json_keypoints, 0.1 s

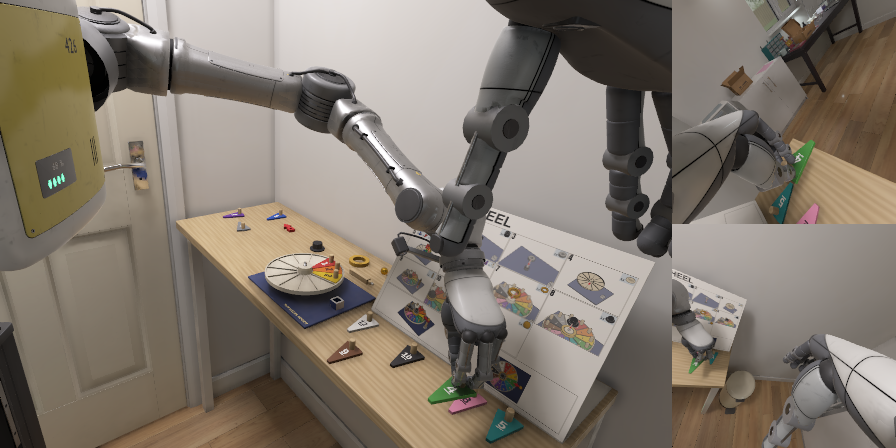R 514 -335 438, 0 0 -100, 100 0 0, 104, tips 9 -10 133, 25 112 135, 7 113 135, -11 113 131. L 632 -98 107, 4 -8 -100, 2 100 -8, 2, tips 17 -41 134, 26 -58 136, 6 -61 135, -11 -45 61. Base. Camera 359 -525 519, 17 91 -38, 99 -16 5
{"right": {"points": [514.6, -335.1, 557.8, 452.5, -334.7, 437.9, 576.2, -334.6, 437.6], "thumb": [8.8, -9.9, 133.1], "index": [24.9, 112.2, 134.9], "middle": [6.5, 112.7, 135.3], "ring": [-11.4, 113.1, 131.3]}, "left": {"points": [627.3, -87.9, 226.9, 631.9, -86.6, 106.5, 631.5, -108.9, 108.3], "thumb": [17.0, -41.2, 134.3], "index": [25.6, -58.3, 135.5], "middle": [6.1, -61.0, 135.1], "ring": [-10.7, -45.3, 61.1]}, "base": [0.0, 0.0, 0.000]}

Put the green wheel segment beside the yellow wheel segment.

{"right": {"points": [514.7, -333.5, 558.1, 452.5, -333.4, 438.3, 576.2, -333.4, 438.0]}, "left": {"points": [603.9, -27.7, 236.9, 610.4, -28.3, 116.7, 605.5, -47.7, 118.2], "thumb": [17.0, -50.5, 130.7], "index": [24.6, -53.8, 133.5], "middle": [6.1, -56.4, 133.2], "ring": [-10.7, -46.3, 60.5]}}
